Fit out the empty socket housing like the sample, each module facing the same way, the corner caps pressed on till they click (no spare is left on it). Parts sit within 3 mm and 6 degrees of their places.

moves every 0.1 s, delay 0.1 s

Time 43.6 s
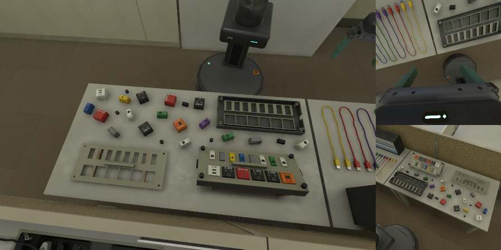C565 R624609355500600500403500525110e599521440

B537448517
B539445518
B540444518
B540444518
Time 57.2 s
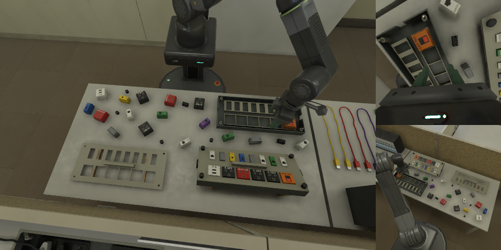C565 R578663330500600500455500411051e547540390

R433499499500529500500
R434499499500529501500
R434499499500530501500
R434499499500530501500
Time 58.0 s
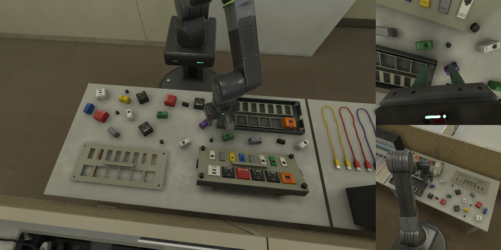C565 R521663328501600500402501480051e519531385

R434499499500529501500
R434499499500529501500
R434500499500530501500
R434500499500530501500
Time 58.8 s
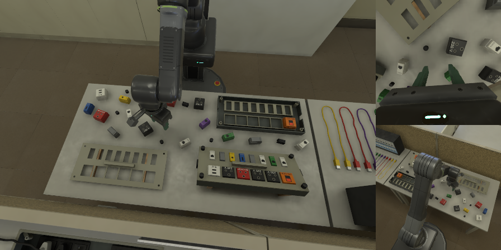C565 R464663326501600500423501564051e488533380

R469505500500514501500
R483507500500508501500
R494504500
hold
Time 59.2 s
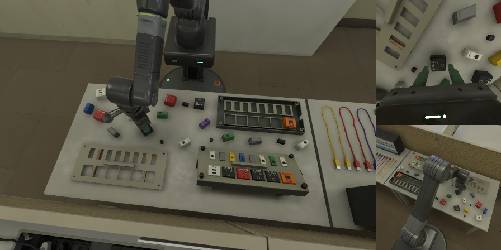C565 R450664326500600500439500579051e480536378

hold
hold
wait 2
R501500501
hold
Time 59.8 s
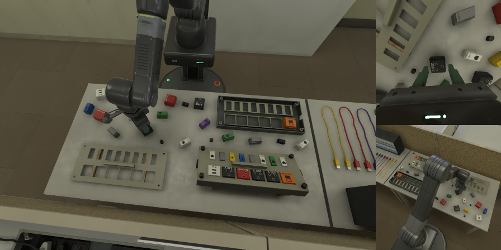C565 R449665325500600500440500580051e480536378

hold
R501499500
hold
R501500501500501500510
R502505501
R503511501
R502515501
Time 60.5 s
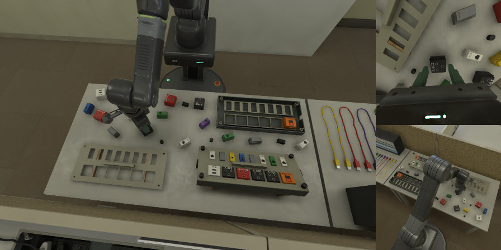C565 R450666325500600500441500580051e480537377

R501516502
R501513501
R501507501
R501503501
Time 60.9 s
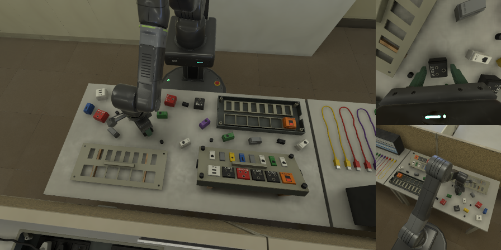C565 R450673326500600500441500580061e479540373

R500501501
hold
hold
R501499501499500500471
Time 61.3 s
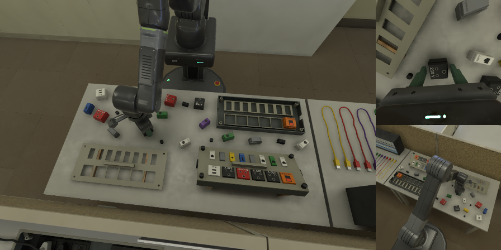C565 R450674326500600500441500580061e479541373

hold
hold
hold
R500499500
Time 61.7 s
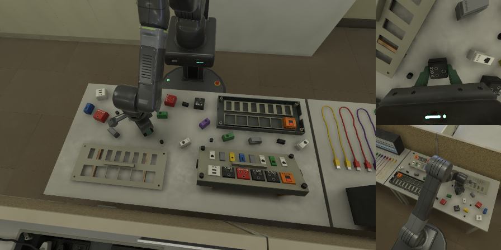C565 R451674326500600500441500580044e479540373

R500493500
R500486501
R501474501
R503465501500499500500
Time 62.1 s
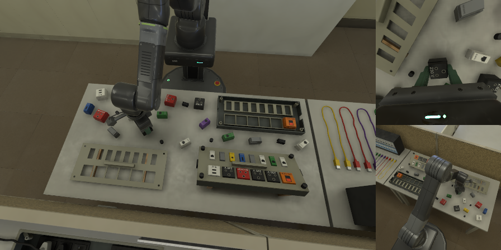C565 R450670326500600500441500580044e480539375

R513469501500494500500
R525481502501488500500
R541491502501480500500
R554496502500473500500
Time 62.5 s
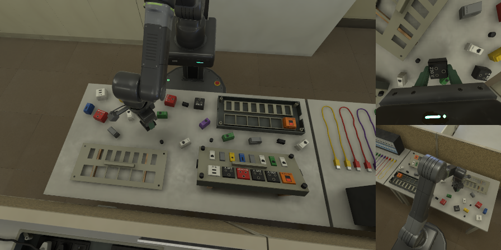C565 R458659326500600500431500572044e484532382

R563499503500469500500
R566499504500467500500
R567499503500467499500
R567499503500467499500
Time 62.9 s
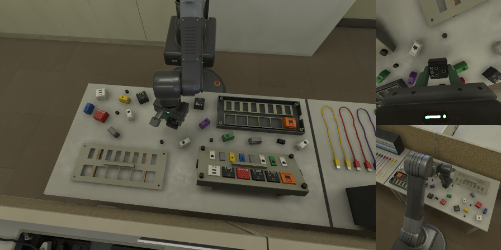C565 R485659327499600500406499533044e498529384

R567499503500466499500
R567499504500466499500
R567500503500467500500
R567500503499467500500
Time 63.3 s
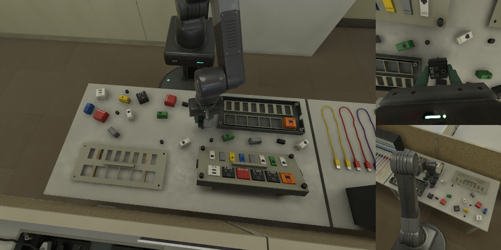C565 R514658328499600500401499484044e513528387

R566499503500466499500
R566499503500466499500
R567499503500467499500
R567499503500467499500
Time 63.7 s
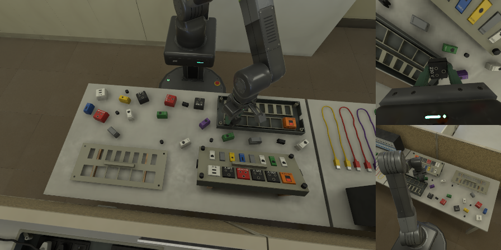C565 R543659330499600500422499438044e527530390

R566499503500466499500
R566499503500467500500
R562499503500469500500
R556499502500472499500
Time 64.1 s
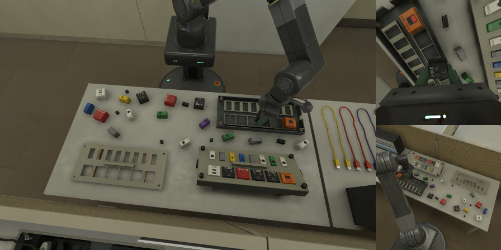C565 R572659331499600500461499408044e541535392

R543503502500478499500
R529508502500485499500
R515513501500492499500
R504517500
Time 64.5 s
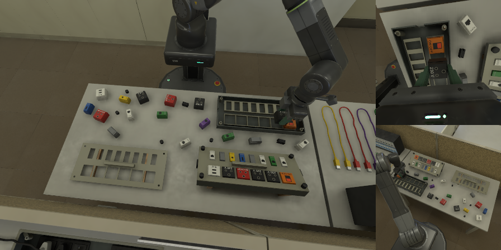C565 R589661332500600500489500401044e552541392

R500512500
R499505501
R499499501499500500500
hold
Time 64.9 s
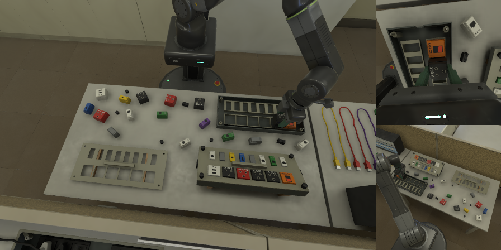C565 R589666332500600500490500400044e554544390

hold
R499500501
R498502502
R498504502
R499505501
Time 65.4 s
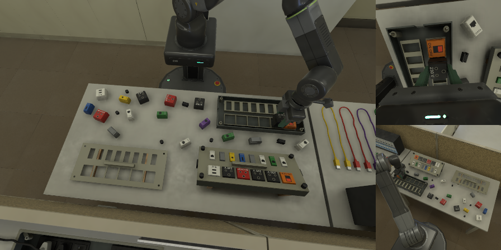C565 R589666332500600499490499400044e554544390

R499505501
R499505501
R499505501
R499505501
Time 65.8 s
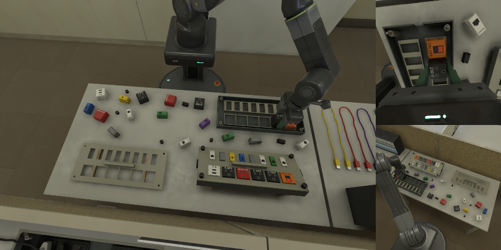C565 R589669332500600499490499400044e555545390

R499505501
R499504501
R499504501
R500504500
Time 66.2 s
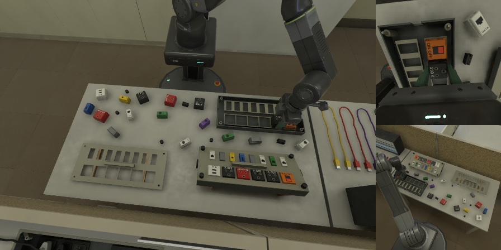C565 R589671332500600499490499400044e556547389

R500503500
hold
R499500501500500500500
hold
R499500501500500500514
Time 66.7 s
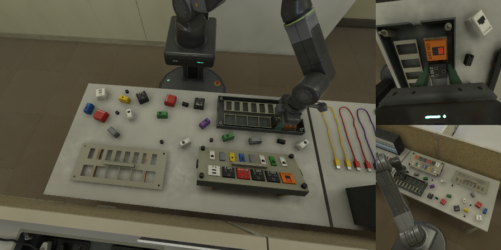C565 R589673332500600500490500400044e556548388

R499500501500500500507
hold
hold
hold
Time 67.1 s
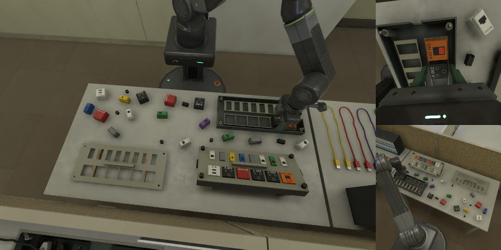C565 R589673332500600500490500400057e556548388

hold
R499499500500500500504
hold
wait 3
R500493500
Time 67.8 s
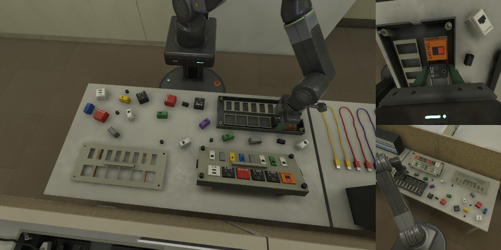C565 R588673332500600500490500400051e556548388

R500484500499500500500
R497477501499501500500
R493475503500503500500
R483482505500508500500
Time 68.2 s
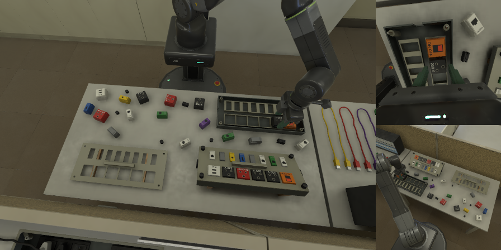C565 R588666332500600499489499401051e554544390

R470491508500515500500
R456497511500522500500
R445499513500528500500
R438499515500531500500
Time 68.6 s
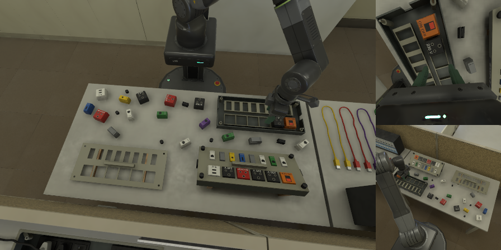C565 R573663335500600499464499407051e547538393

R436499515500532500500
R436499515500532500500
R436499516500532500500
R436499516500532500500
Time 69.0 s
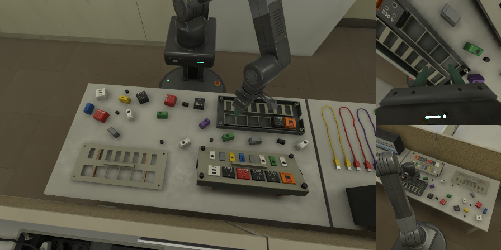C565 R546663341500600499425500434051e533530394

R436500516500532501500
R435500515500532501500
R436499515500532500500
R436499516500532500500
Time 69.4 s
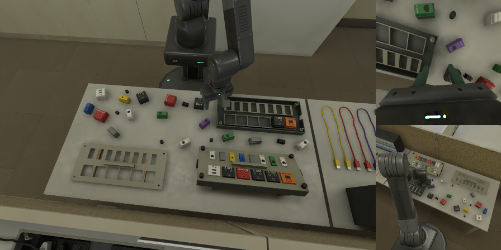C565 R522663347500600499404500471051e519525395

R436499516500533501500
R436500515500533501500
R436500514500532500500
R435500515501532500500
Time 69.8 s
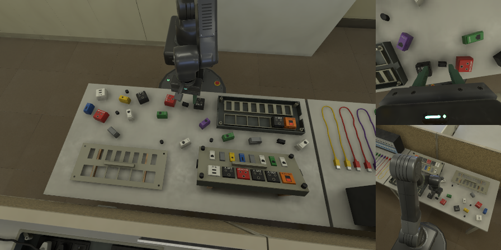C565 R491663354500600499403501526051e505522396

R435499515500532501500
R436499515500532501500
R437500515500532501500
R441500513501529501500
